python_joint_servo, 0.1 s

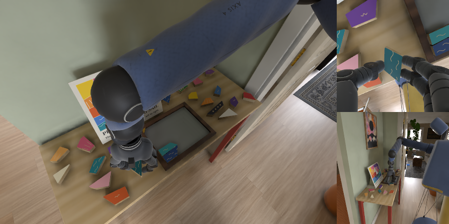R joints 104 -4 -105 112 -70 7 -57, 510 235 74, 0 0 -100, -14 -99 0, 31, tips 0 -28 176, 15 26 178, -15 26 178. Torso joints 678. Base. Camera 308 216 629, 57 -21 -80, -26 -96 7
arm.servo_j([1.821, -0.074, -1.829, 1.947, -1.222, 0.126, -0.988])
arm.gripper.move(0.031)
arm.move_thumb(0.000, -0.028, 0.176)
arm.move_index(0.015, 0.026, 0.178)
arm.move_middle(-0.015, 0.026, 0.178)
torso.move(0.678)
base.move(0.000, 0.000, 0.000)

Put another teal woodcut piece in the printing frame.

arm.servo_j([1.832, -0.032, -1.850, 1.980, -1.208, 0.124, -0.853])
arm.gripper.move(0.016)
arm.move_thumb(0.000, -0.020, 0.174)
arm.move_index(0.015, 0.020, 0.176)
arm.move_middle(-0.015, 0.020, 0.176)
torso.move(0.679)
